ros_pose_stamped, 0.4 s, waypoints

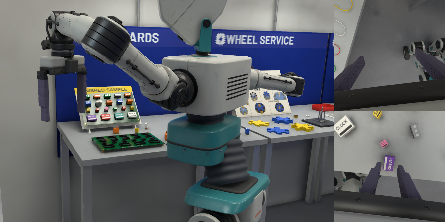R 180 -479 55, 0 0 -100, -56 -83 0, 40. L 309 391 270, 0 0 -100, 0 -100 0, 128. Base. Camera -524 1145 529, 52 -82 -22, -84 -54 3
right_pose: {position: {x: 0.1803, y: -0.4789, z: 0.0550}, orientation: {x: 0.956, y: -0.294, z: -0.002, w: 0.001}}
right_gripper: {position: 0.0399}
left_pose: {position: {x: 0.3087, y: 0.3913, z: 0.2695}, orientation: {x: -1.000, y: -0.001, z: -0.001, w: 0.000}}
left_gripper: {position: 0.1280}
base: {forward: 0.0000, left: 0.0000, turn_left: 0.000}

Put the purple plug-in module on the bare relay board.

right_pose: {position: {x: 0.1819, y: -0.4788, z: 0.0230}, orientation: {x: 0.956, y: -0.294, z: -0.002, w: 0.002}}
left_pose: {position: {x: 0.3088, y: 0.3912, z: 0.2696}, orientation: {x: -1.000, y: -0.001, z: -0.001, w: 0.000}}
